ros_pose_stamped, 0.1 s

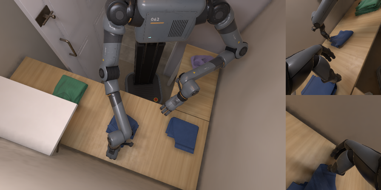R 631 -296 839, -22 13 -97, 85 -47 -25, 30, tips 17 24 124, 26 70 125, 6 70 125, -15 70 121. L 403 43 945, -2 -2 -100, -56 83 0, 59, tips 17 -9 124, 27 -84 125, 6 -85 125, -16 -85 121. Base. Camera 634 -217 1887, -32 11 -94, 11 99 8
right_pose: {position: {x: 0.6312, y: -0.2965, z: 0.8389}, orientation: {x: -0.855, y: -0.503, z: 0.062, w: 0.110}}
right_gripper: {position: 0.0296}
right_thumb: {thumb_x: 0.0169, thumb_y: 0.0237, thumb_z: 0.1237}
right_index: {index_x: 0.0256, index_y: 0.0695, index_z: 0.1249}
right_middle: {middle_x: 0.0056, middle_y: 0.0701, middle_z: 0.1249}
right_ring: {ring_x: -0.0147, ring_y: 0.0701, ring_z: 0.1208}
left_pose: {position: {x: 0.4028, y: 0.0425, z: 0.9447}, orientation: {x: 0.294, y: -0.956, z: 0.007, w: 0.014}}
left_gripper: {position: 0.0592}
left_thumb: {thumb_x: 0.0168, thumb_y: -0.0090, thumb_z: 0.1238}
left_index: {index_x: 0.0270, index_y: -0.0842, index_z: 0.1248}
left_middle: {middle_x: 0.0056, middle_y: -0.0851, middle_z: 0.1249}
left_ring: {ring_x: -0.0160, ring_y: -0.0845, ring_z: 0.1210}
base: {forward: 0.0000, left: 0.0000, turn_left: 0.000}

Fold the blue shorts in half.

right_pose: {position: {x: 0.6284, y: -0.3066, z: 0.8476}, orientation: {x: -0.844, y: -0.527, z: 0.048, w: 0.085}}
right_gripper: {position: 0.0307}
right_thumb: {thumb_x: 0.0170, thumb_y: 0.0234, thumb_z: 0.1237}
right_index: {index_x: 0.0256, index_y: 0.0705, index_z: 0.1249}
right_middle: {middle_x: 0.0056, middle_y: 0.0702, middle_z: 0.1249}
right_ring: {ring_x: -0.0150, ring_y: 0.0702, ring_z: 0.1208}
left_pose: {position: {x: 0.4027, y: 0.0426, z: 0.9447}, orientation: {x: 0.294, y: -0.956, z: 0.006, w: 0.014}}
left_gripper: {position: 0.0590}
left_thumb: {thumb_x: 0.0170, thumb_y: -0.0093, thumb_z: 0.1238}
left_index: {index_x: 0.0268, index_y: -0.0840, index_z: 0.1248}
left_middle: {middle_x: 0.0056, middle_y: -0.0853, middle_z: 0.1249}
left_ring: {ring_x: -0.0158, ring_y: -0.0843, ring_z: 0.1210}
base: {forward: 0.0001, left: 0.0000, turn_left: 0.000}
